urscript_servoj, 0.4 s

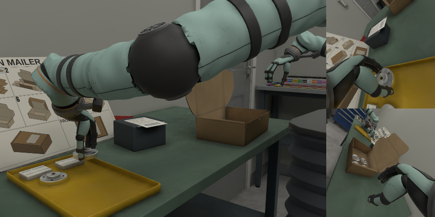R joints 15 61 6 90 132 -97 -29, 438 -397 167, 9 19 -98, 45 87 21, 44, tips 13 11 105, 18 68 105, 4 67 105. L joints 27 62 -23 74 115 -72 -35, 495 412 55, 0 0 -100, -63 77 0, 48, tips 13 -9 105, 18 -70 105, 3 -70 105. Torso joints 319. Base. Camera -114 760 276, 70 -69 -18, -70 -71 0
servoj([0.2617, 1.0607, 0.1069, 1.5630, 2.3065, -1.6948, -0.5137]) # right
rq_move(115) # right
set_thumb([0.013, 0.011, 0.105]) # right
set_index([0.018, 0.068, 0.105]) # right
set_middle([0.004, 0.067, 0.105]) # right
servoj([0.4787, 1.0795, -0.4025, 1.2971, 2.0135, -1.2651, -0.6090]) # left
rq_move(103) # left
set_thumb([0.013, -0.009, 0.105]) # left
set_index([0.018, -0.070, 0.105]) # left
set_middle([0.003, -0.070, 0.105]) # left
set_torso([0.319])
set_base([0.000, 0.000, 0.0000])

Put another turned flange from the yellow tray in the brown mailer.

servoj([0.2627, 1.0601, 0.1062, 1.5611, 2.3062, -1.6952, -0.5145]) # right
rq_move(116) # right
servoj([0.3961, 1.2314, -0.4145, 1.7371, 1.8847, -1.1509, -0.2281]) # left
rq_move(150) # left
set_thumb([0.016, -0.044, 0.095]) # left
set_index([0.017, -0.048, 0.100]) # left
set_middle([0.003, -0.058, 0.102]) # left
set_base([0.000, 0.000, 0.0001])
